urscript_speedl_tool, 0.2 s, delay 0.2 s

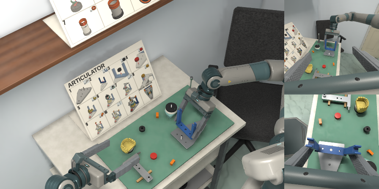R 160 1419 987, -37 88 -29, -61 0 79, 104. L -95 1174 716, 65 33 68, 75 -23 -62, 128. Camera 1522, -1 77 64, 100 2 0

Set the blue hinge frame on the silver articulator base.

speedl(in_tool([-0.004, -0.002, 0.007, 0.00, 0.00, 0.00]), a=5) # right
rq_move(76) # right
speedl(in_tool([0.001, 0.002, 0.001, 0.00, 0.00, 0.00]), a=5) # left
rq_move(0) # left
